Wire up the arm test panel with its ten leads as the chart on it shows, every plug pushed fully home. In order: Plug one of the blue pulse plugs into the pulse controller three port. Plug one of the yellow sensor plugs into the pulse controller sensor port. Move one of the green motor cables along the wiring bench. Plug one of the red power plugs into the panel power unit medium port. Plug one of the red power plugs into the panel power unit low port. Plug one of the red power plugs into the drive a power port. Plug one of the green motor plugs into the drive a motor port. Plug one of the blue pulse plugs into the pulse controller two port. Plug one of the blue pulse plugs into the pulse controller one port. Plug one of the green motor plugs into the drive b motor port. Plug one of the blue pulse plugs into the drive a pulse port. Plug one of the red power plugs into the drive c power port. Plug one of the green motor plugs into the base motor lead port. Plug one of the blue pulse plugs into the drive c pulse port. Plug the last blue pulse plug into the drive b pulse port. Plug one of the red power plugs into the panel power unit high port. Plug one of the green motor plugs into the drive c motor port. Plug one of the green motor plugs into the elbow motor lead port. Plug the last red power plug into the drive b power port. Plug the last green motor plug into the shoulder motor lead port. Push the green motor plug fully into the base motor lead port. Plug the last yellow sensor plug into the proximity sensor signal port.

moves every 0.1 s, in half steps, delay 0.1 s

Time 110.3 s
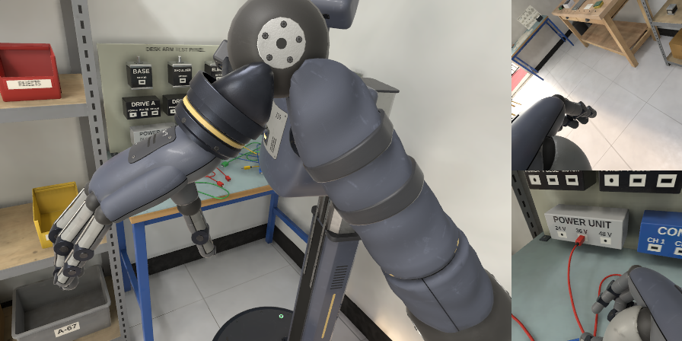C527 R456650567450577461438499578014t515527624i515567626m506544574r490540566l479539559e573600550 L480559314500600500597500522096t515512623i521394624m504394625r487393622l472396602e559568311

R528506495498464501500e506446531
R526506495498466501500e503484505
R527506493498464501500e502520483
R528504489498462501500e499544471
R528502487499460502500e491556467
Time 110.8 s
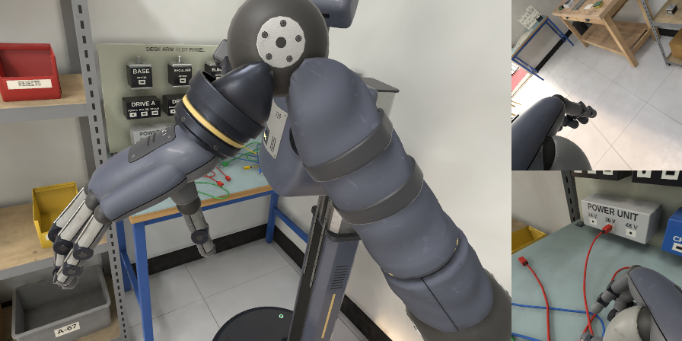C527 R465651565466577446416500554014t515527624i515567626m506544574r490540566l479539559e574598551 L480559315500600500597500522096t515512623i521394624m504394625r487393622l472396602e559568311

R528502489499460502500e484554471
R529504491500462500500e478548479
R529506491500462500500e474544486
R530506490499462498500e474534496
R530506490498462499500e478514512
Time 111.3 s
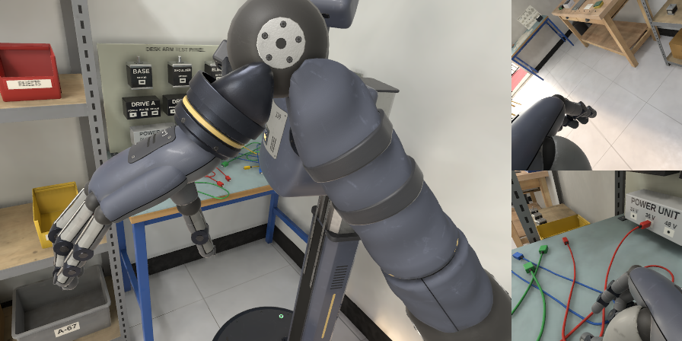C527 R473652562486576437402500521014t515527624i515567626m506544574r490540566l479539559e569610545 L480559315500600500597500522096t515512623i521394624m504394625r487393622l472396602e559568311

R530504490498460501500
R530504490500460500500
R529504491499462498500
R526504489498464499500
R528504489499462498500e479504514
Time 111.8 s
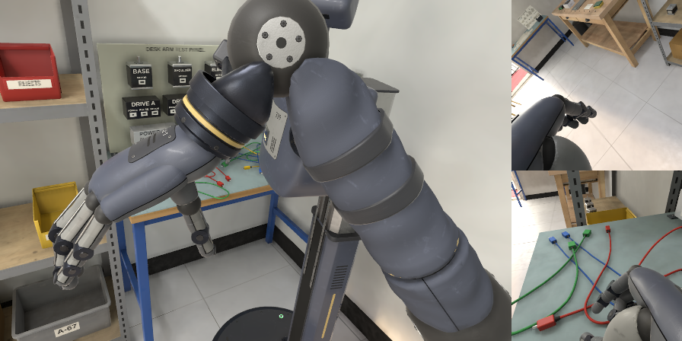C527 R482654559509575435401500485014t515527624i515567626m506544574r490540566l479539559e565608552 L480559315500600500597500522096t515512623i521394624m504394625r487393622l472396602e559568311

R530504488500462500500e477510508
R530504488498464501500e483502513
R528504489498466499500e486494518
R522504490499470498500
R517502494500478500500
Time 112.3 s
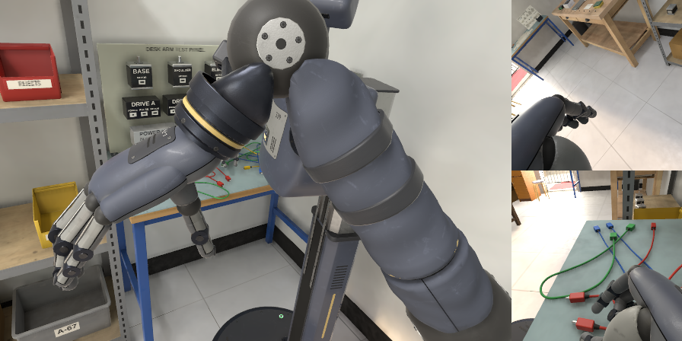C527 R491655556530575441411500454014t515527624i515567626m506544574r490540566l479539559e560608555 L480559315500600500597500522096t515512623i521394624m504394625r487393622l472396602e559568311

R509500496500488500500
hold
hold
hold
R489516488
R480532478500502500500
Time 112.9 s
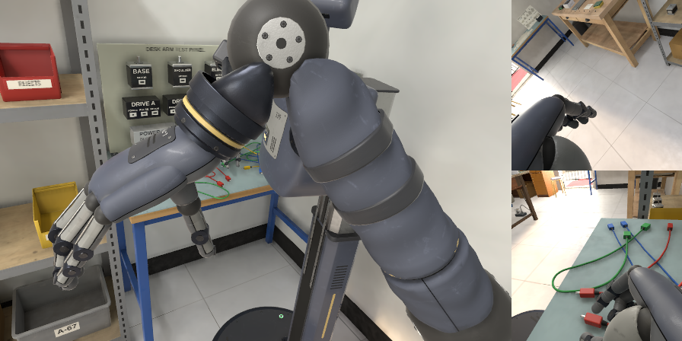C527 R492655556533575443414500450014t515527624i515567626m506544574r490540566l479539559e559609556 L480559315500600500597500522096t515512623i521394624m504394625r487393622l472396602e559568311

R479540476500504500500
R483542482
R489536488
R497530495
R499516498
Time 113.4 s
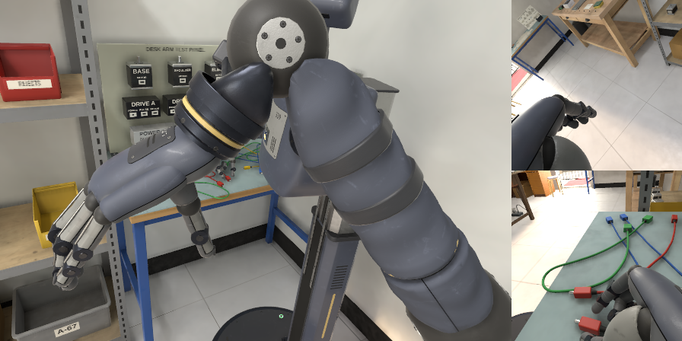C527 R487665551532575442413500451014t515527624i515567626m506544574r490540566l479539559e556613553 L480559315500600500597500522096t515512623i521394624m504394625r487393622l472396602e559568311

R500506500
hold
Ri500501500
Rt498504500i500496500
R502504499t499505500i500495500
hold
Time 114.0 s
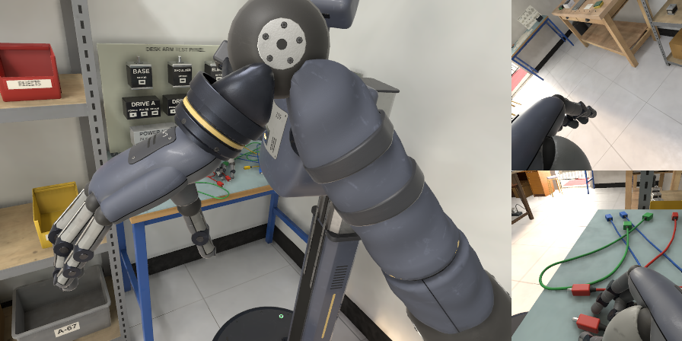C527 R487666551532575442413499451013t517527625i516566626m506544574r490540566l479539559e556613553 L480559314500600500597500522096t515512623i521394624m504394625r487393622l472396602e559568311

R504504499t498506500i500493500
Rt498505500i500493500
Rt498506500i500493500
Rt499507499i501491499
Rt499505499i501491499
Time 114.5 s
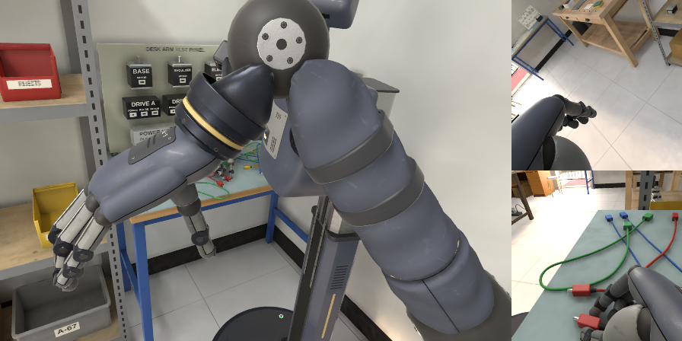C527 R487666550532575442413499451004t516533625i516560627m506544574r490540566l479539559e556613553 L480559314500600500597500522096t515512623i521394624m504394625r487393622l472396602e559568311

Rt499506498i501491497
Rt500511496i502487495m500500497r500501498l500501498
Rt500516494i503484493r500500497l501500497
Rm500500497r500500497l501500497
Rt500515495m500500497r500500497l501501497
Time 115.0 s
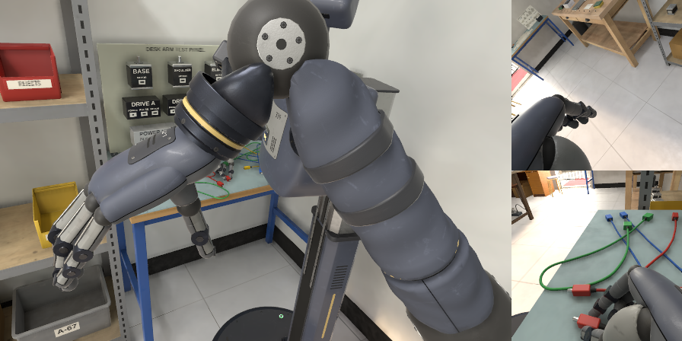C527 R487666550532575442413499451001t517534625i517558626m506544572r490540564l479539557e556613553 L480559314500600500597500522096t515512623i521394624m504394625r487393622l472396602e559568311

R502498499500502500500m500500497r500500497l501500498
R500476500500508500500t499514496m500500497r500500497l500500498
R498452501500516500500t500512496i501487495m500500497r500500497l500500498
R492442500500524500500t500508498i500491497m500500497l500500498
R486448502500532500500t501507498i500492498m500500497r500501498l500501499
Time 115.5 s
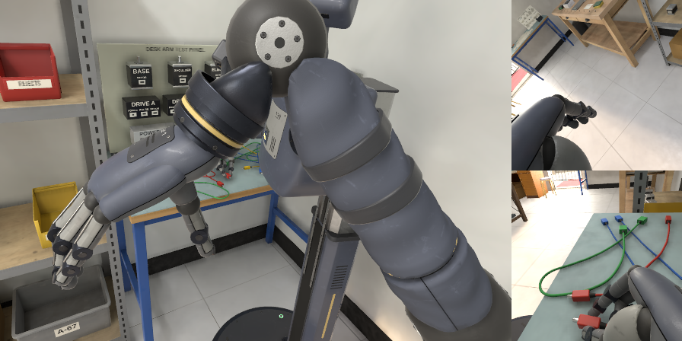C527 R487660550527575440409500459002t515534625i516558626m506544567r490540559l479540553e561612551 L480559315500600500597500522096t515512623i521394624m504394625r487393622l472396602e559568311

R478466504500536500500
R473484507500538500500r499502500l500501500
R467494509500538500500m500500501
R466498511500538500500
R468498510500538500500
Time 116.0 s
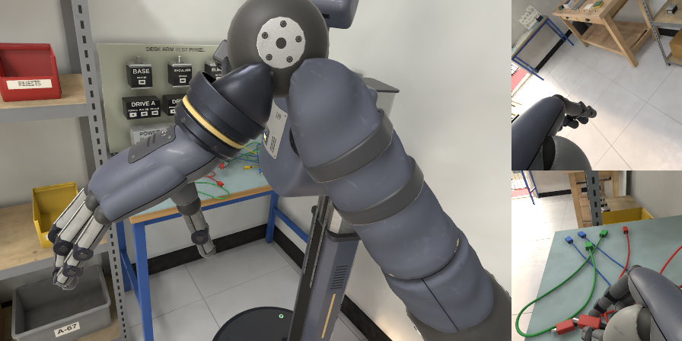C527 R479653552506575434400500492002t515534625i516558626m506544565r490542558l479541553e566614544 L480559315500600500597500522096t515512623i521394624m504394625r487393622l472396602e559568311

R470496510502538499500
R467496509502538501500
R467496507501538502500
R467498509500538500500t502509498
R467498509502538499500t502508498
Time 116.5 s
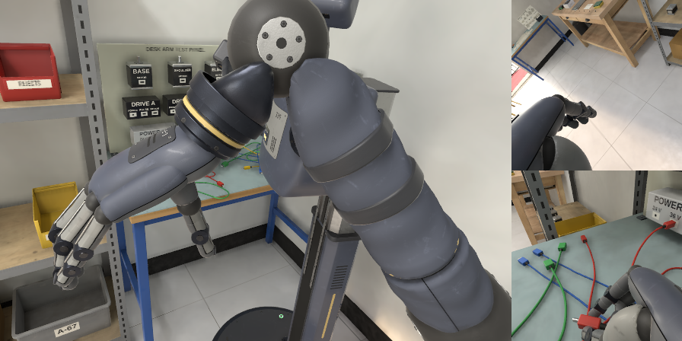C527 R469652554482575437404500527002t515534625i516558626m506544566r490542559l479541553e568617537 L480559315500600500597500522096t515512623i521394624m504394625r487393622l472396602e559568311

R467496509502538499500
R469494508500538500500
R469496508500538500500
R469500506502538499500
R466498505502538499500
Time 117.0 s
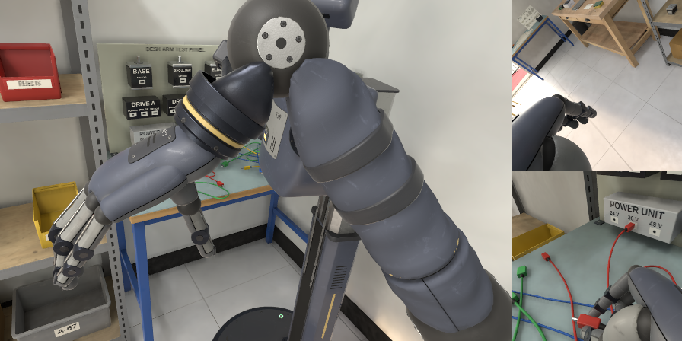C527 R459651557462576447419500559002t517534625i516558626m506544566r490542559l479541553e567622529 L480559315500600500597500522096t515512623i521394624m504394625r487393622l472396602e559568311

R466498505500538500500e482526470
R468496504500538500500e484520479
R468496502502538499500e481520482
R466496503502538499500e470526479
R464496503500538500500e461530477
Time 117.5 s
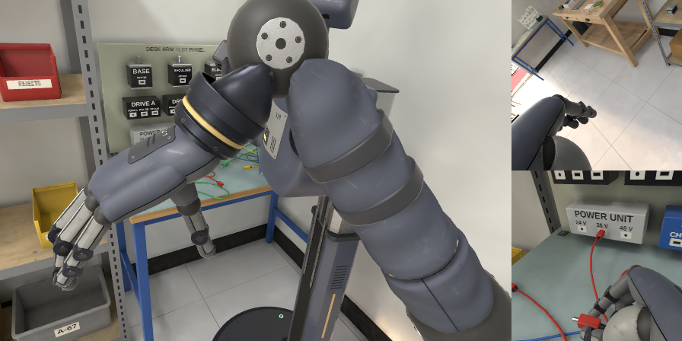C527 R450650559446576464445500583002t517534625i516558626m506544566r490542559l479541553e561629522 L480559315500600500597500522096t515512623i521394624m504394625r487393622l472396602e559568311

R464496503499538498500e455530477
R466498503501538498500t500508498e451530480
R468498504501538498500e450528482
R468498504500538500500e448526489
R464494505500538500500e441522497
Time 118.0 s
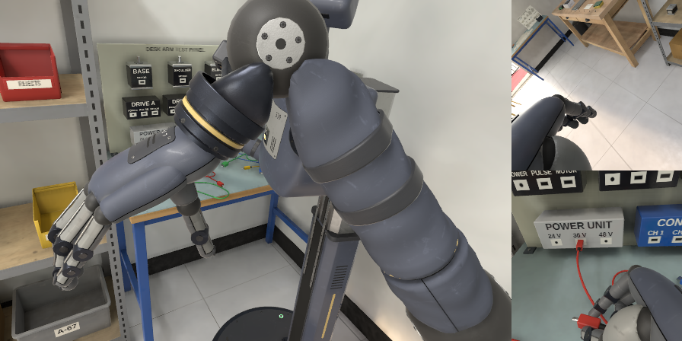C527 R440649560438577485477500597002t516534625i516558626m506544566r490542559l479541553e548636517 L480559314500600500597500522096t515512623i521394624m504394625r487393622l472396602e559568311

R462494506501538498500e436520506
R462496506501538498500t501508498e433516513
R464498503499538498500e433512520
R464496505500538500500e432508524
R465496507500538500500e427504523
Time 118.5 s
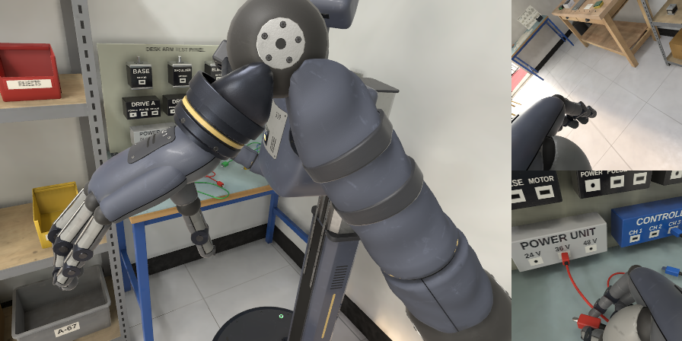C527 R430648562437577508513500599002t516534625i516558626m506544566r490542559l479541553e530640521 L480559315500600500597500522096t515512623i521394624m504394625r487393622l472396602e559568311

R464498505499538498500e419506505
R462498504499538498500e411506484
R462496504499538498500
R462494506499536498500
R464496505499536498500
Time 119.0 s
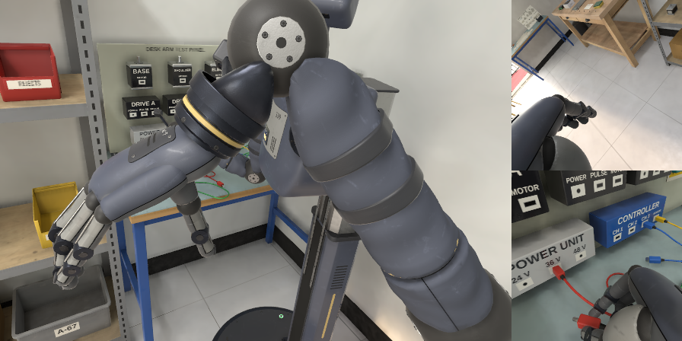C527 R420647565444578529547500588002t516534625i516558626m506544566r490542559l478541553e507641518 L480559314500600500597500522096t515512623i521394624m504394625r487393622l472396602e559568311

R463498508500538500500
R458500513500538500500
R452506521500536500500
R445514535500536500500
R442518546498532501500
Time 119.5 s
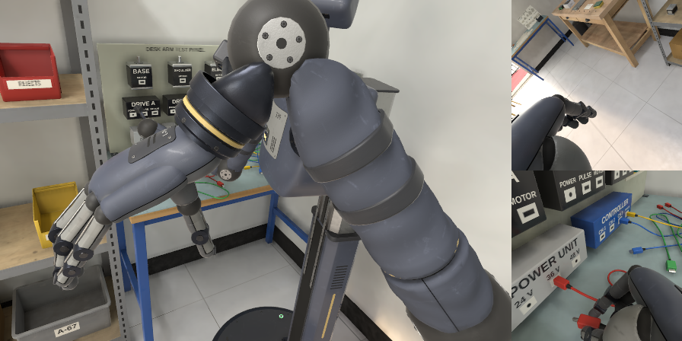C527 R409648569458578546574500567002t516534625i516558626m506544566r490542559l478541553e482634513 L480559314500600500597500522096t515512623i521394624m504394625r487393622l472396602e559568311

R452516546498524501500
R468512535499516498500t501510497i502490496m500500499r500500499
R481506523500510500500t501511497i502488496m500501498l500501499
R488504511t501510497i502490497r500501498
R493504506500502500500t501508498i501492498m500500499r500501499
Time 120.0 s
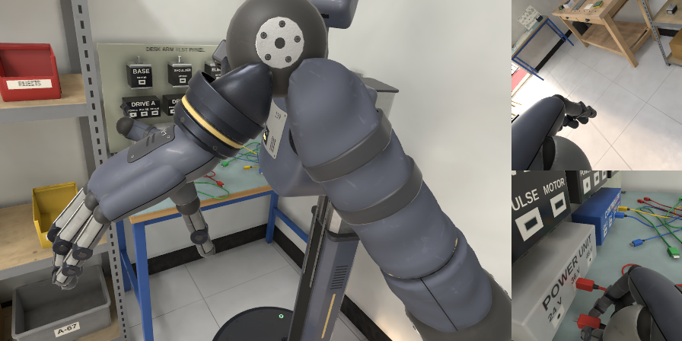C527 R399651579467578553585500553002t516534625i516558626m506545565r490542558l478541552e469625516 L480559315500600500597500522096t515512623i521394624m504394625r487393622l472396602e559568311

R495502505500502500500m500499501l501500500
Rr500499501l501499501
hold
hold
R494500502501508502500
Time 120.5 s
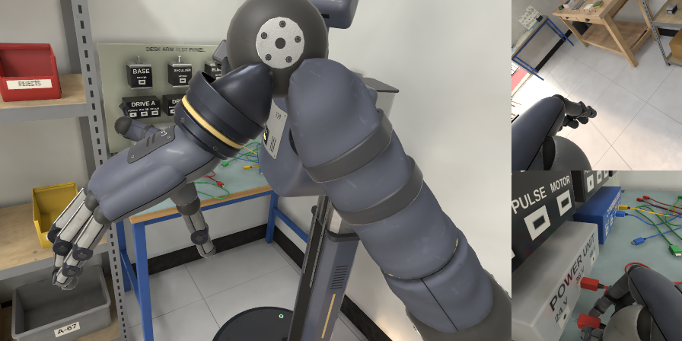C527 R399652580467578553585500552002t516534625i516559626m506544565r490542558l479541553e468624516 L480559315500600500597500522096t515512623i521394624m504394625r487393622l472396602e559568311

R488500503502516501500
R487498507502512501500
R490500511
R493500514
R495498512
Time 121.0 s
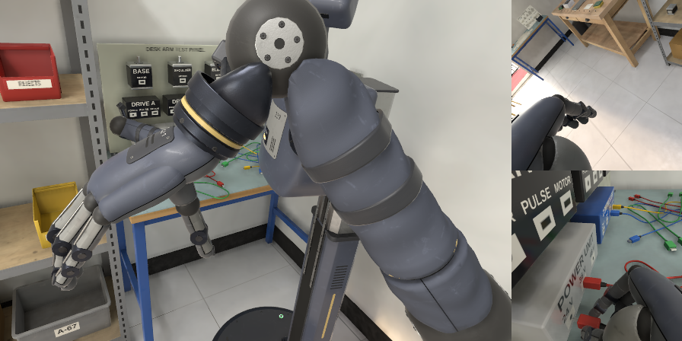C527 R396652582471577557589500545002t516534625i516559626m506544565r490542558l479541553e463620517 L480559314500600500597500522096t515512623i521394624m504394625r487393622l472396602e559568311

R496498507i501491497
Rt502509497i502489496
Rt502511497i502488496m500501499r500501499l500501499
Rt502512496i502487495m500501498r500501498
Rt503517494i503482493r500501499
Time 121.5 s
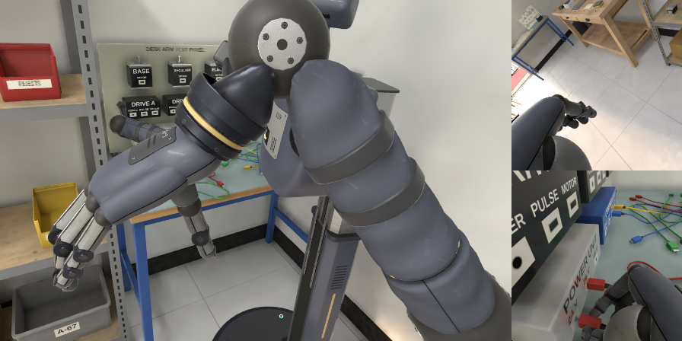C527 R396651582471577556589500545002t516534625i516558626m507545565r490542558l478541552e462619518 L480559314500600500597500522096t515512623i521394624m504394625r487393622l472396602e559568311

R496502507500504500500t505529488i506471486m500499500
R492502510500508500500t506540478i509460476
R491502513500508500500m500500499r500500499
R490502517502506499500i509460475
R490502519502504501500l500500499
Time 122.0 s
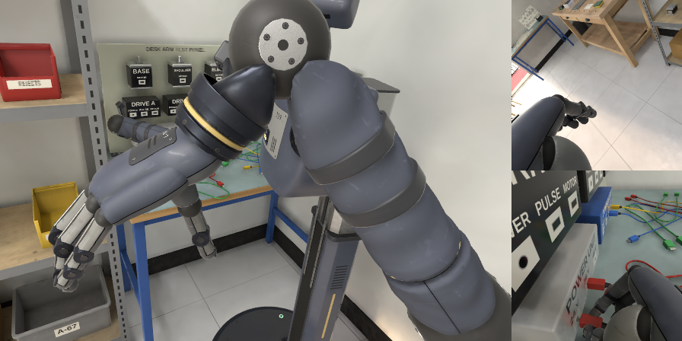C527 R395652583474578558591500541000t514537624i516559626m507544564r490543557l478541552e458615518 L480559314500600500597500522096t515512623i521394624m504394625r487393622l472396602e559568311

R489502520501502502500t509536480
R488504518500506500500t509535481i510457474r500501499
R489504515500510500500
R489504515501512502500
R489506515501512502500
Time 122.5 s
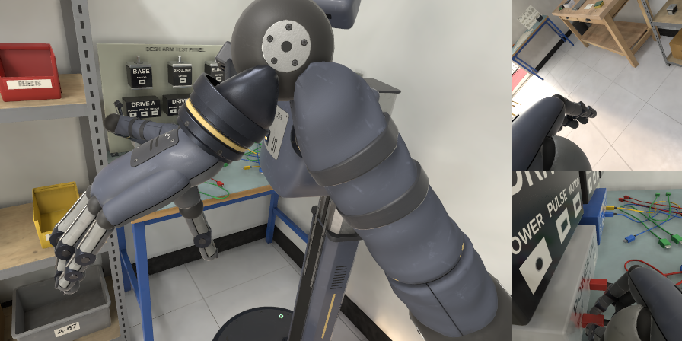C527 R394651584478577560594500534000t513539623i515561626m507545563r490543556l478541551e453608520 L481559314500600500597500522096t515512623i521394624m504394625r487393622l472396602e559568311

hold
Rt511532483i510455473
R493504514
hold
Rt509525488i507463482
R499504504t503509497i502486496
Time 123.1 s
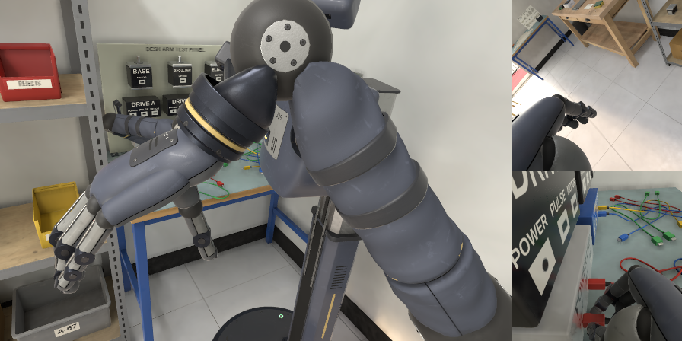C527 R394651584481577560595500530000t512540622i515562627m507545563r490543556l478541551e452605521 L481559314500600500597500522096t515512623i521394624m504394625r487393622l472396602e559568311

R503504497t500499500i500501500
R503504497t500498500i500502500
R503502495t500498500i500504500
R513490486500490500500t500497500i499504500
R527476476500480500500t501490501i499506499m500498503r500498504l500499504
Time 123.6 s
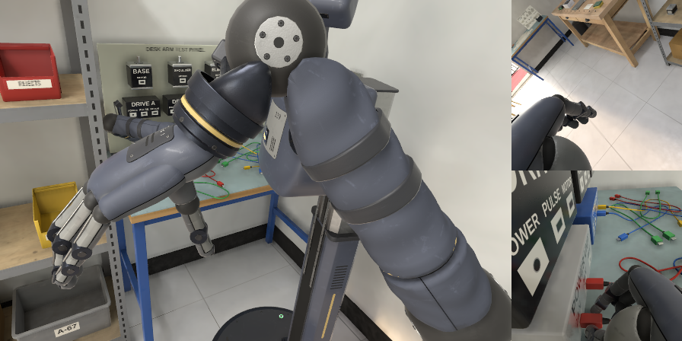C527 R395651583479577560594501533004t512536623i515566627m507545563r490543556l478541551e456612518 L480559315500600500597500522096t515512623i521394624m504394625r487393622l472396602e558568311

R540468465500472500500t502491501i500503499m500499507r500499503l500499503
R545466459500468500500t502493501i500501499m500500506r500498507l501498506
R540474455502464499500m500500503r500499504l500500503
R532480455502462499500i500499500m500500502r500500504l500500503
R523488453502462499500i500499500m500500502r500500502l500500502
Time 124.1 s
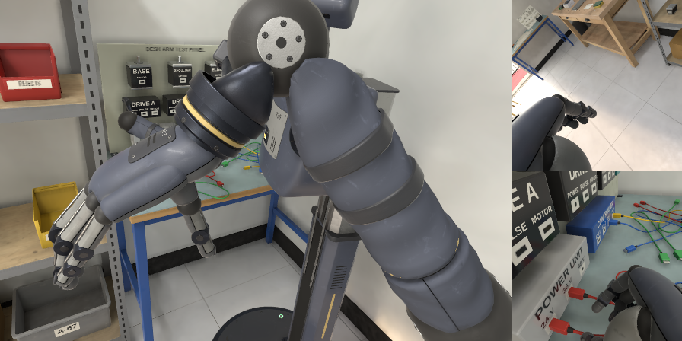C527 R404643571461577551580501560014t514527624i515569626m507543569r490541563l478540557e477631513 L480559314500600500597500522096t515512623i521394624m504394625r487393622l472396602e559567311

R514492451500462500500r500500502
R514496449499462498500m500500502
R514496449499462498500m500500502r500500502l501500501
R514496451500462500500m499500502r500499501
R512496451501462502500m499500502r500499501
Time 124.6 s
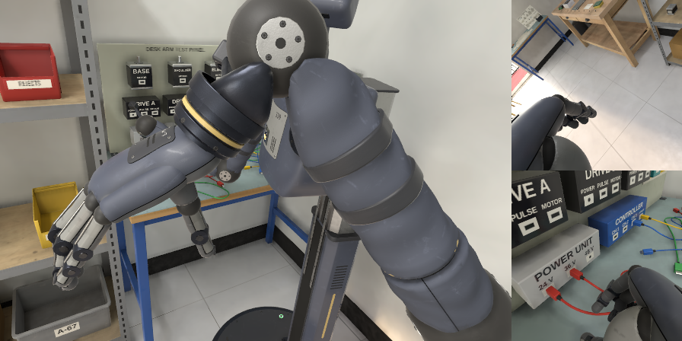C527 R408641557446577534554500584014t514527624i515568626m507543572r490541566l479540559e493639511 L480559314500600500597500522096t515512623i521394624m504394625r487393622l472396602e559568311

R514496451500462500500m500500502l500499501e561514528
R516496448500460500500e559508545
R517498452500460500500e557506535
R515498455500462500500e553504521
R513496453500462500500e548502518
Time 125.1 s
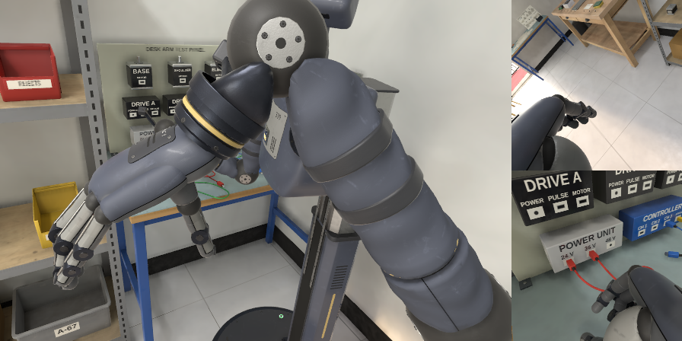C527 R412641543438577513520500598014t514527624i515568626m507543574r490540566l479539560e508641518 L480559315500600500597500522096t515512623i521394624m504394625r487393622l472396602e559567311

R512496449500462500500e546500519
R512496449500462500500e543498522
R512494449500460500500
R514494451500460500500e540498510
R515496453500462500500
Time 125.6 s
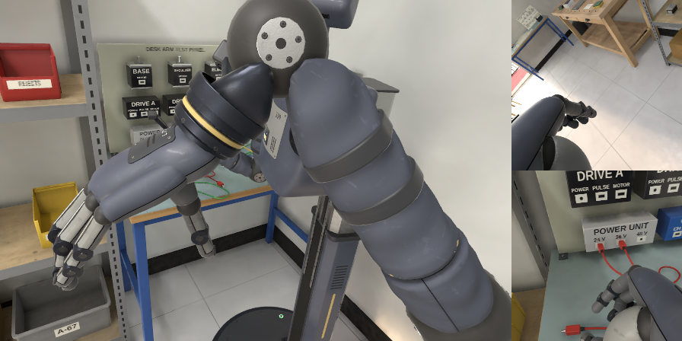C527 R415639528437577490484499599014t514527624i515568626m507543574r490540566l479539560e519641522 L480559315500600500597500522096t515512623i521394624m504394625r487393622l472396602e559568311

R513496453500462500500
R510494452500462500500
R511494454498462501500
R513494453498460501500
R512494451499460498500
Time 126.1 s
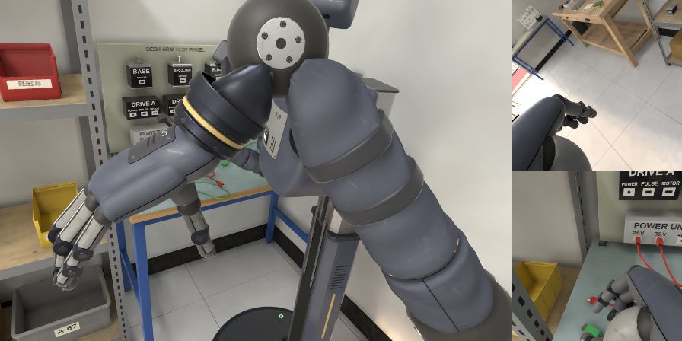C527 R419638514445577469450500587014t514527624i515568626m507543574r490540566l479539560e527638530 L480559315500600500597500522096t515512623i521394624m504394625r487393622l472396602e559568311

R508494452500462500500e506480546
R508496450500462500500
R509496448500460500500
R509496446500460500500
R507494449500462500500
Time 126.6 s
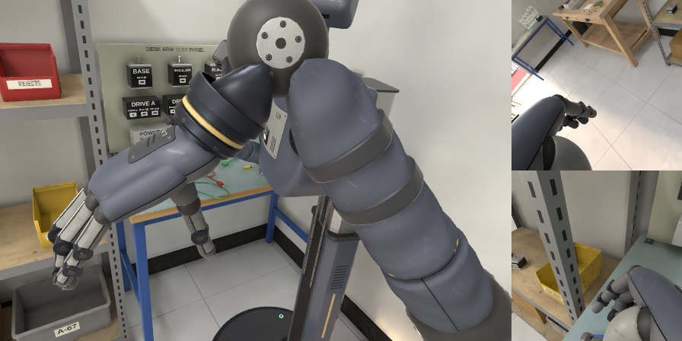C527 R422637500460578452422499563014t514527624i515568626m507543574r490540566l479539560e527633540 L480559315500600500597500522096t515512623i521394624m504394625r487393622l472396602e559568311

R508494450500462500500
R508496452500462500500
R508496450498462499500
R509496446498460499500
R509494448500460500500
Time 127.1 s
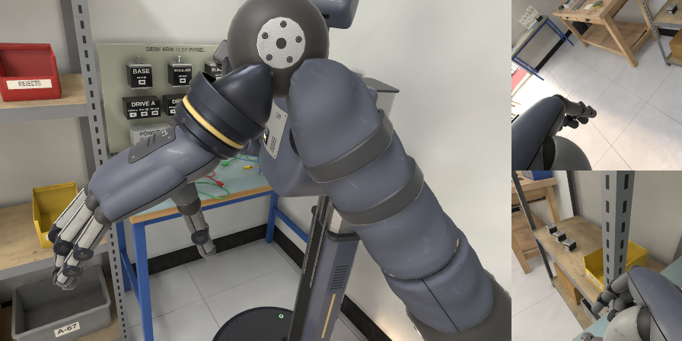C527 R425635485480578440405500532014t514527624i515568626m507543574r490540566l479539560e520628549 L480559315500600500597500522096t515512623i521394624m504394625r487393622l472396602e559568311

R510494450500462500500
R509496456500466500500
R507498465500472500500
R505498478500482500500e479486514
R502498491e490492509
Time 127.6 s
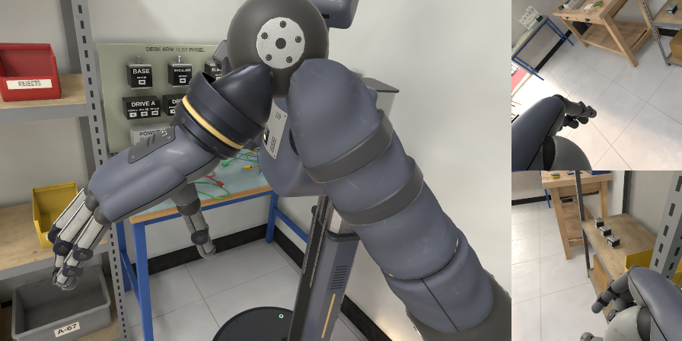C527 R428635475497578438400500504014t514527624i515568626m507543574r490540566l479539560e511624555 L480559314500600500597500522096t515512623i521394624m504394625r487393622l472396602e559568311

hold
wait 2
R498500501
R496498501
R496496501
hold
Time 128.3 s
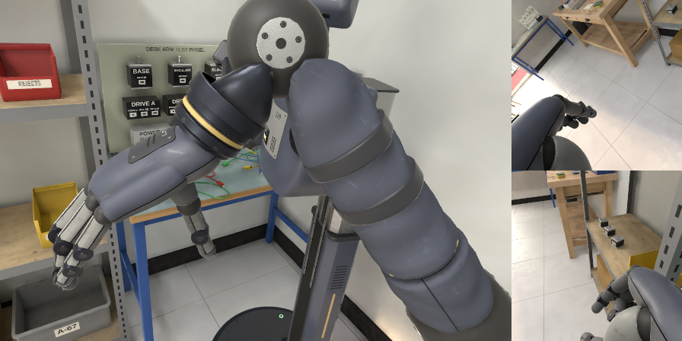C527 R427634475498578438400500504014t514527624i515568626m507543574r490540566l479539560e510623555 L480559315500600500597500522096t515512623i521394624m504394625r487393622l472396602e559568311

hold
R499502502498502501500
R495508520498510501500
R488514540500520500500
R482518558500528500500
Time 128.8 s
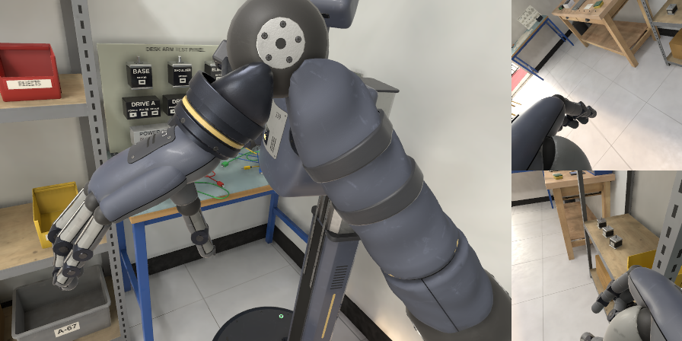C527 R426635478494578437400500509014t514527624i515568626m507543574r490540566l479539560e514624555 L480559314500600500597500522096t515512623i521394624m504394625r487393622l472396602e559568311

R479522570498534501500
R476520576498538501500
R473518579498540501500
R473518579498538501500e528514480
R473522577498538501500e523516477
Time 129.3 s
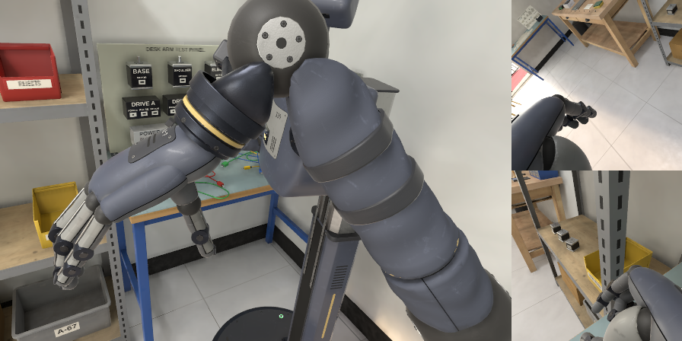C527 R419640497474576441409500541014t514527624i515568626m507543574r490540566l479539560e524627551 L480559315500600500597500522096t515512623i521394624m504394625r487393622l472396602e559568311

R474524577498538501500e519520468
R478524574501540502500e515524461
R475522572501540502500
R472522574499538502500
R473528571498536501500
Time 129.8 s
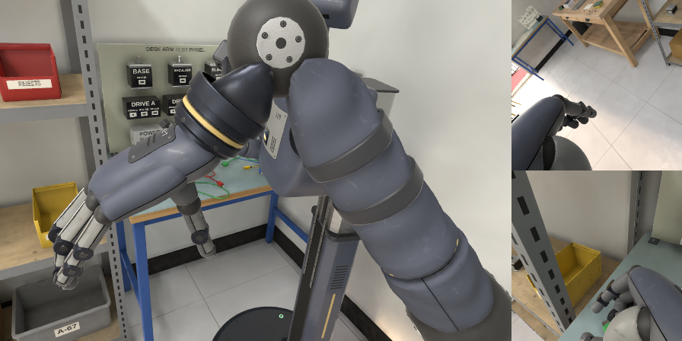C527 R411646518454575453429500570014t514527624i515568626m507543574r490540566l479539560e527633542 L480559315500600500597500522096t515512623i521394624m504394625r487393622l472396602e559568311

R478532566500536500500
R483532552501530502500
R488530534501522502500
R494518516500512500500
R497506505
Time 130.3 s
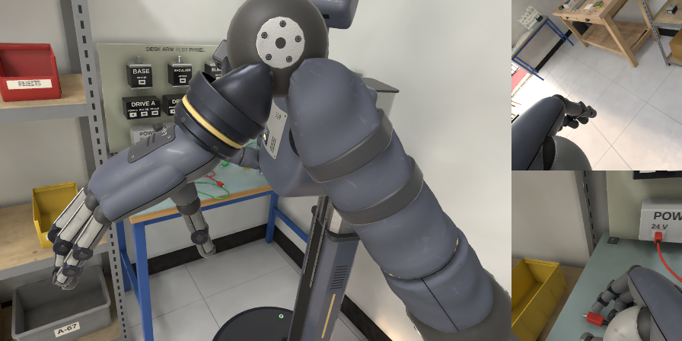C527 R406654532443574466449501586014t514527624i515568626m507543574r490540566l479539560e525637532 L480559315500600500597500522096t515512623i521394624m504394625r487393622l472396602e559568311

hold
hold
R489514507502504499500
R478532512502510499500e483506484
R474542513500510500500
